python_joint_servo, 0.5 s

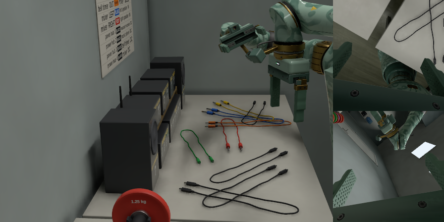R joints 108 82 -80 124 -12 46 -63, 423 -172 401, 14 99 6, -91 10 40, 110. L joints 147 43 -111 102 161 -115 93, 471 213 302, 0 0 -100, 0 -100 0, 110. Torso joints 231. Base. Camera 935 1148 622, -19 -94 -30, -98 21 -4
right.servo_j([1.889, 1.438, -1.389, 2.167, -0.212, 0.805, -1.102])
right.gripper.move(0.110)
left.servo_j([2.562, 0.746, -1.934, 1.781, 2.812, -2.014, 1.622])
left.gripper.move(0.110)
torso.move(0.231)
base.move(0.000, 0.000, 0.000)

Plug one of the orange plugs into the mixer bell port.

right.servo_j([1.705, 1.757, -1.375, 2.198, 0.567, 0.137, -0.475])
base.move(0.000, 0.000, 0.001)
